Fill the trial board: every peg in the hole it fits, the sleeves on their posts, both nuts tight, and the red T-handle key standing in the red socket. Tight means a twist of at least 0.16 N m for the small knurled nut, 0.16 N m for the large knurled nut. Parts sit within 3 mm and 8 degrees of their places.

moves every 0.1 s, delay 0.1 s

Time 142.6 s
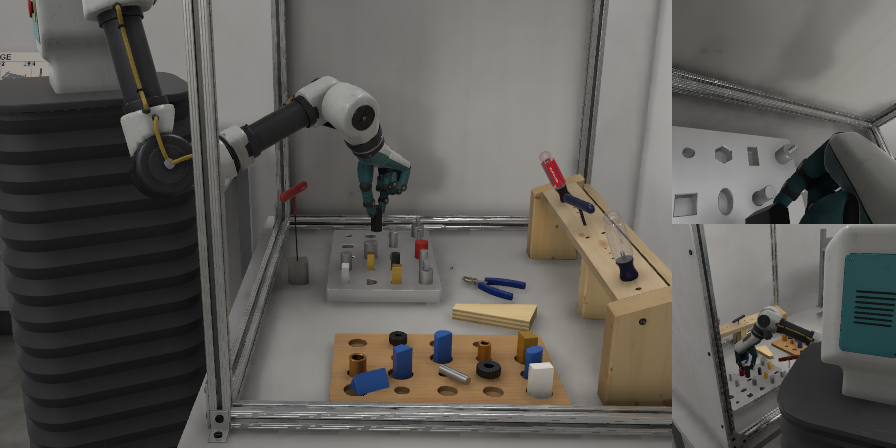C519 R516604597500600499557501582008t516530624i516560625m507545563r490542556l478542551e431573548

B506532525
B503515513
hold
hold
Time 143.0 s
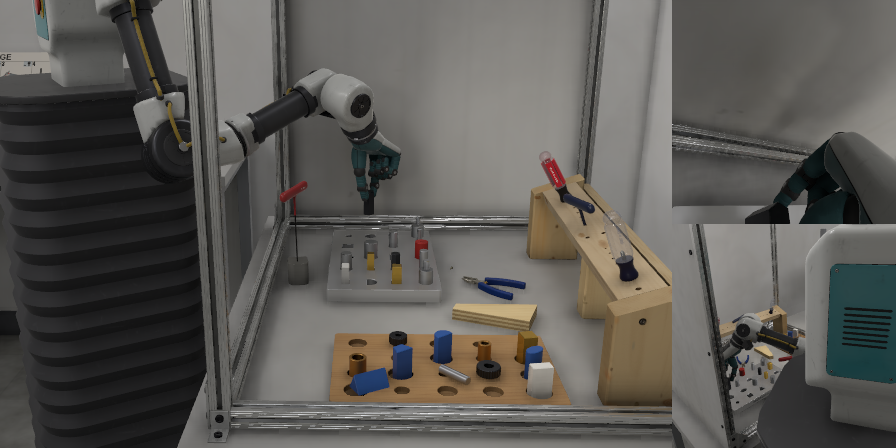C519 R515605610500600499553501584008t516530624i516560625m507545563r490542556l478542551e433572557

hold
hold
hold
hold
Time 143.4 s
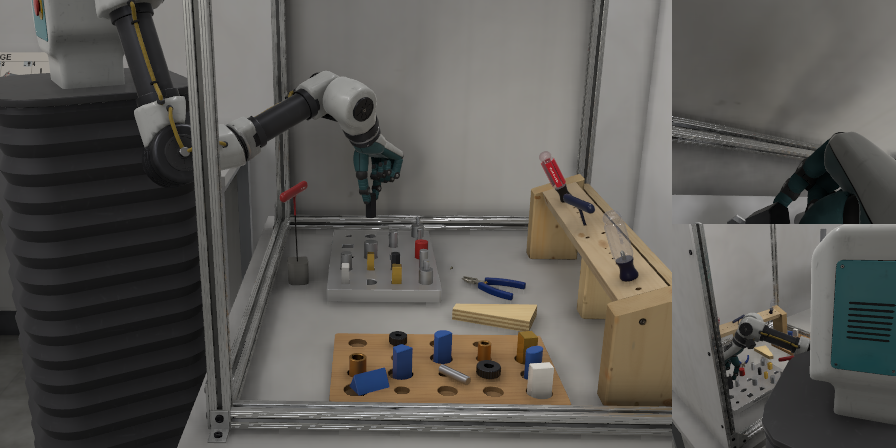C519 R515605609500600500554500584008t516530624i516560625m507545563r490542556l478542551e433572558

hold
hold
R500504500
R499510501499501501500
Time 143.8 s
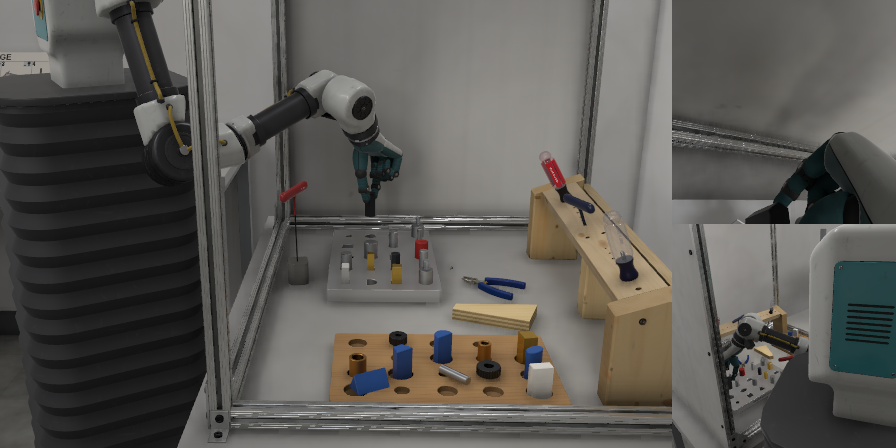C519 R515606609500600500554500584008t516530624i516560625m507545563r490542556l478542551e432572558

R499514502
R500514502499501501500
R501513501
R501510501499501501500
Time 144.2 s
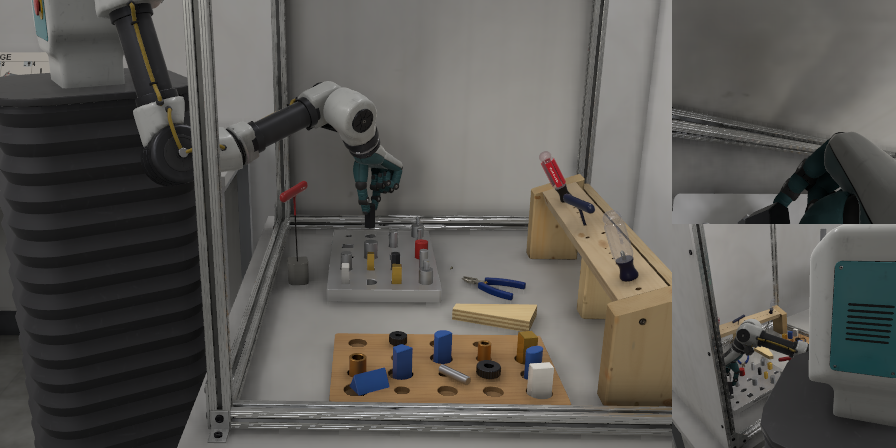C519 R515612610498600499555502584008t516530624i516560625m507545563r490542556l478542551e432573561

R500506501
R499501501499500500500
hold
hold
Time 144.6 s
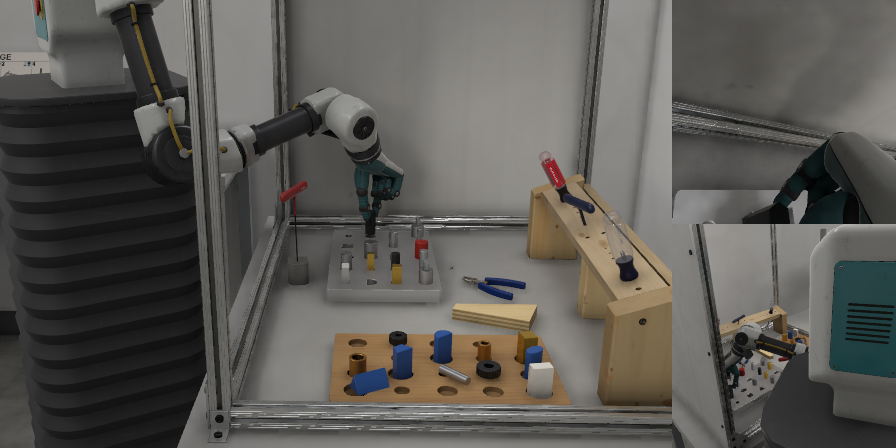C519 R515614610497600497555504583008t516530624i516560625m507545563r490542556l478542551e431574562

hold
R500500500
R501501501
R500502501
R499502501
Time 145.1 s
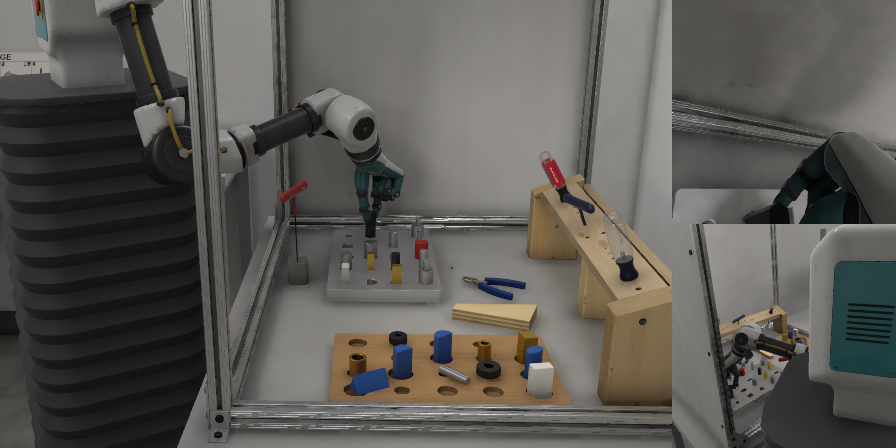C519 R516615610497600498555503583008t516530624i516560625m507545563r490542556l478542551e432574562

R499503500
R499504501
R499504501
R499505501
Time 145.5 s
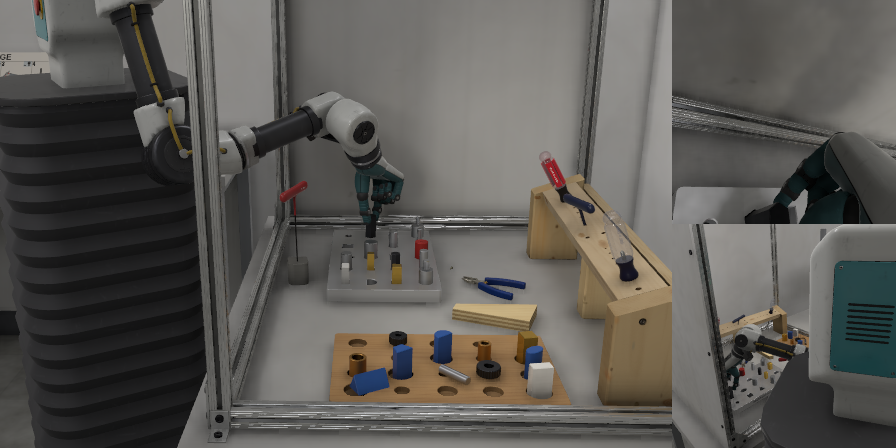C519 R515617610497600497555504583008t516530624i516560625m507545563r490542556l478542551e431574563

R500505500
R500505500
R500502501
R499500501
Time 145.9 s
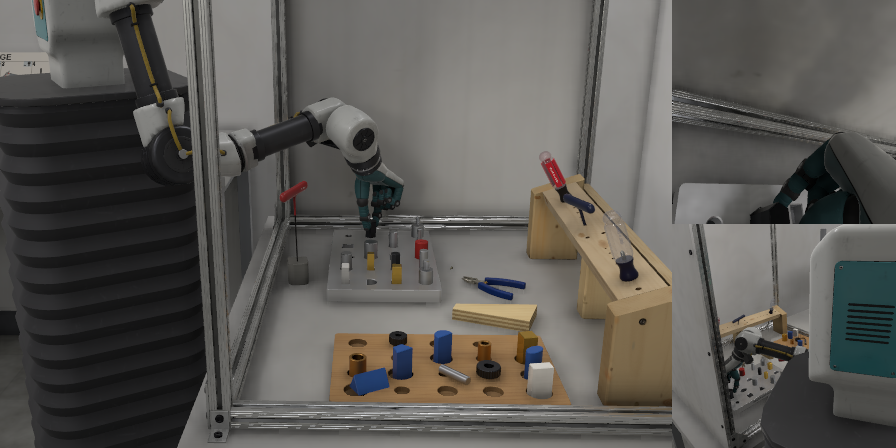C519 R516619610497600498555503583008t516530624i516560625m507545563r490542556l478542551e431574563

hold
hold
Rt501511497i502490497r500501500
Rt500504499i500497499
Rt500499500i500501500r500499500
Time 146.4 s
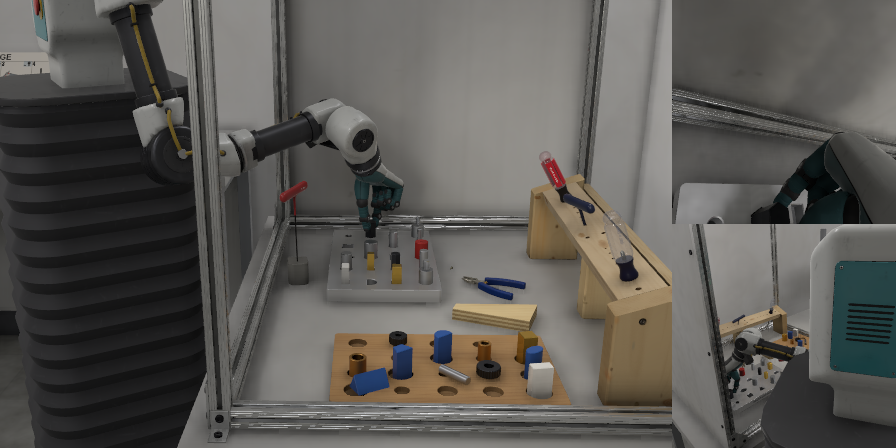C519 R515619610497600498555503583008t516530624i516560625m507545563r490543556l478542551e431574563

Rt500497500i499503500r500499500
Rt500495500i500505500
Rt500494500i500508500m500498504r500499504l500498504
Rt500497500i500506500m500499504l500499503
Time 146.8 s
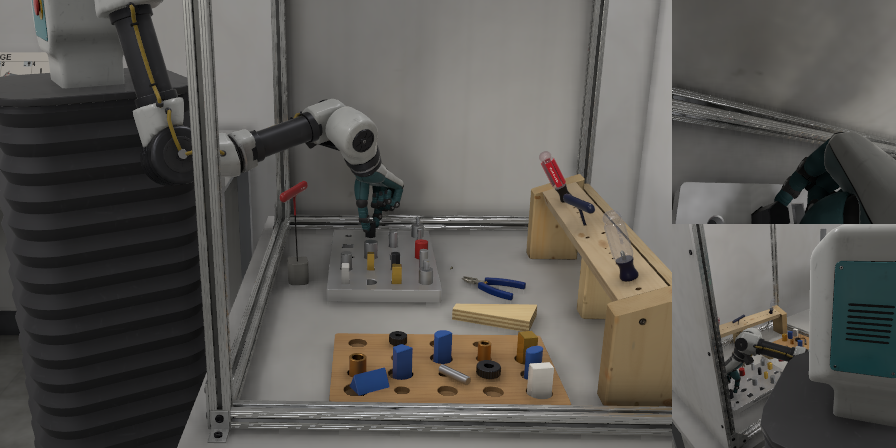C519 R516620609497600497555504583014t516526624i515564625m507545563r490542556l478542551e431574563

Rm500500506r500499507l501498506
Rt500501500m500500506l500500503
Rm500500504r500500504l500500503
Rr500500502l500500502
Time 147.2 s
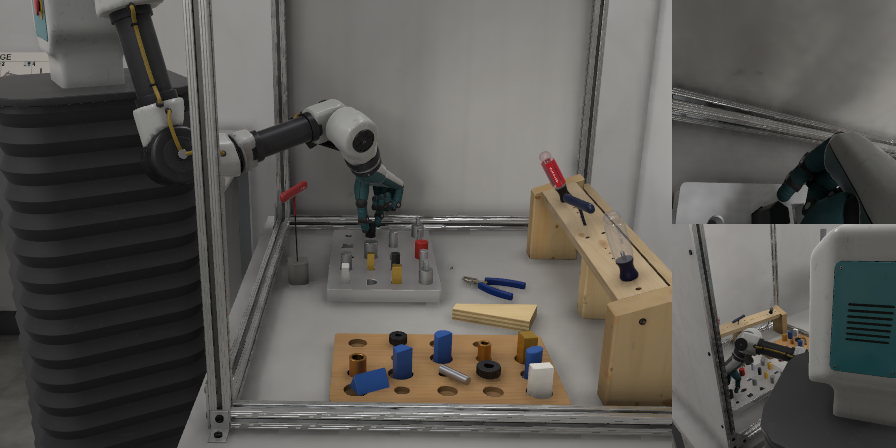C519 R516620609497600497555504583017t516524624i515569625m507544570r490540563l478540557e431574563

Rm499500502r500500502l501499503
hold
R500497501t500499501i500501500m500500502
R500491501m500500502
R500483500
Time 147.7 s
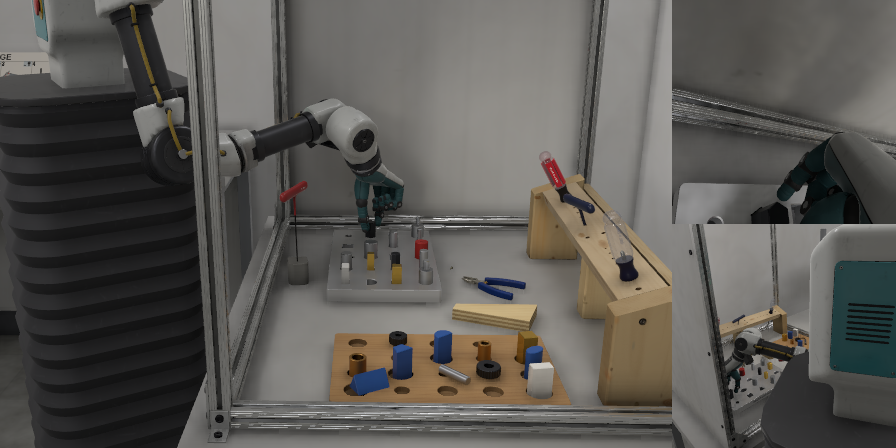C519 R516618610497600498555503583018t516524625i515570625m506544573r490540566l479539560e431574563

R500475499
R501471497500501500500m500500501
R505475489499503499500
R510483479498505499500
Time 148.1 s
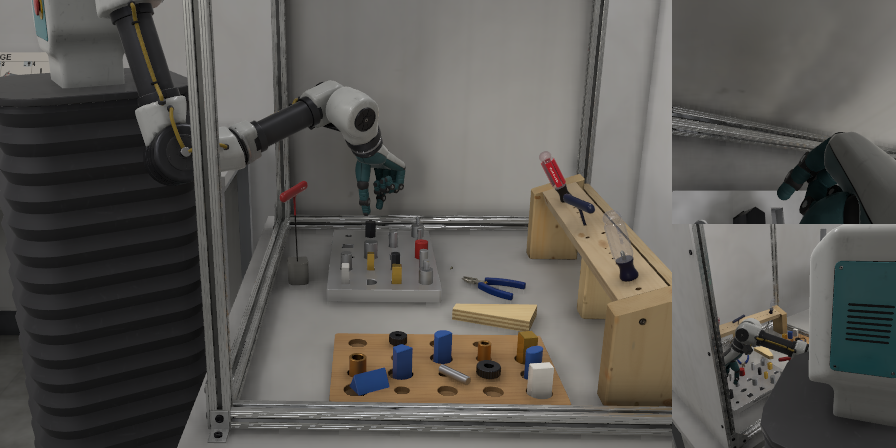C519 R517608607498600497557503582019t516523625i515570625m506544574r490540566l479539560e433572559

R514492468498508499500
R518498461498509498500
R519500457497510497500
R519500457497511497500
